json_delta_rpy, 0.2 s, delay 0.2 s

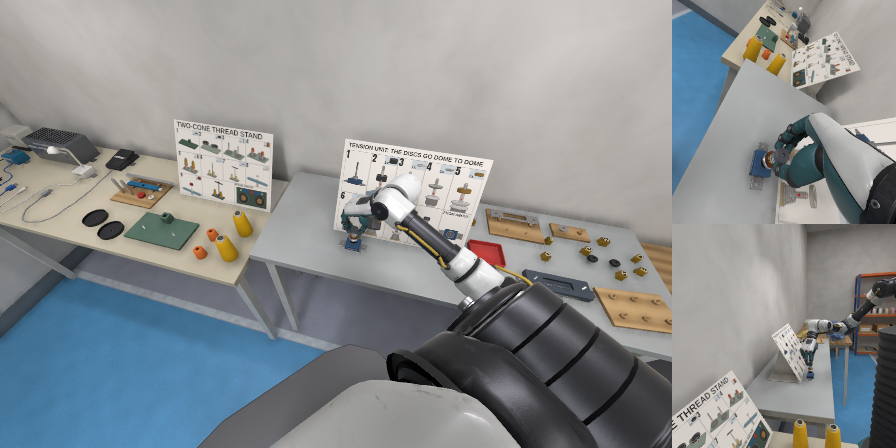R 431 -347 89, 1 0 -100, 89 45 1, 16, tips 14 31 124, 25 62 126, 6 64 125, -10 43 56, -22 41 51. Base. Head -32 50. Camera 56 -46 688, 54 -34 -77, -53 -85 0

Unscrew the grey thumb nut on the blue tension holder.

{"arm": {"position": {"x": 0.3, "y": 0.5, "z": 0.0}, "rotation": {"roll": -0.1, "pitch": 0.6, "yaw": 7.0}, "grip": 0.02}}
